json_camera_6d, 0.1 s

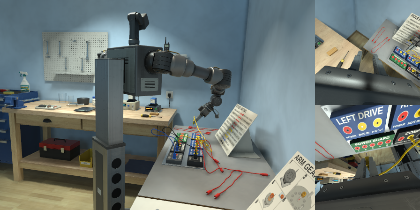R 269 115 1591, -66 71 25, -19 16 -97, 10. L -36 -229 1899, 66 69 28, 23 17 -96, 32. Base. Camera 513, 3 -99 -16
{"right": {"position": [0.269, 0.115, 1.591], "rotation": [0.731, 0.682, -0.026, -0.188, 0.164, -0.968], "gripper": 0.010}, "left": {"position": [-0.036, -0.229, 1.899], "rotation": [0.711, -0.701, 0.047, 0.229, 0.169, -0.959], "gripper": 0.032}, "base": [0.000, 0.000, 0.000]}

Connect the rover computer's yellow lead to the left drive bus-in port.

{"right": {"position": [0.268, 0.172, 1.598], "rotation": [0.731, 0.681, -0.039, -0.197, 0.156, -0.968], "gripper": 0.000}, "left": {"position": [-0.036, -0.229, 1.897], "rotation": [0.711, -0.702, 0.045, 0.228, 0.169, -0.959], "gripper": 0.032}, "base": [0.000, 0.000, 0.000]}
